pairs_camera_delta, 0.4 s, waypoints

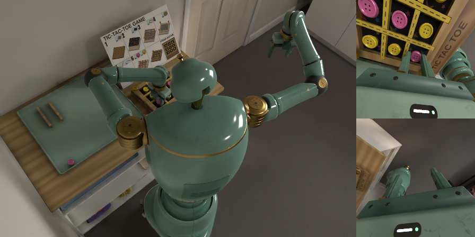R 479 -308 1508, -6 52 85, 100 -2 8, 75. L -97 -91 1615, -5 52 85, 76 57 -31, 27. Base. Camera 1386, 5 -53 -85

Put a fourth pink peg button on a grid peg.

R: position x=+0 y=+0 z=+0 | L: position x=-1 y=+1 z=+2 rotation rx=+0.0 ry=-0.1 rz=+0.0 grip=-6 | base forward=+0 left=+0 turn_left=+0.0
